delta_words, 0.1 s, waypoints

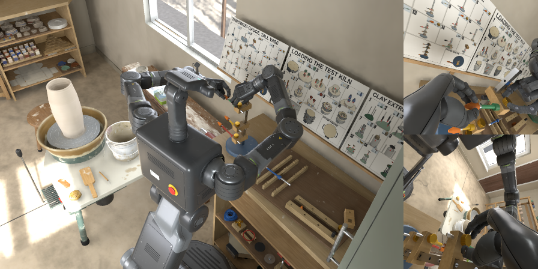R 179 1002 1326, -16 89 43, -94 0 -34, 20, tips 15 29 124, 24 65 125, 7 64 126, -10 40 66, -21 39 60. L 118 1031 1422, 49 34 -80, -86 0 -52, 8, tips 15 -35 124, 24 -58 125, 6 -59 126, -10 -43 56, -22 -42 51. Base. Camera 1315, 0 67 74, 100 0 0

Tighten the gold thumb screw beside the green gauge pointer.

R down 2 cw 24 close 16t501510497i499494498m499494497r500500495l501500497 L right 0 tipaway 0 close 8t501491497i499503499m500506497r500500500l500500500 B500500500
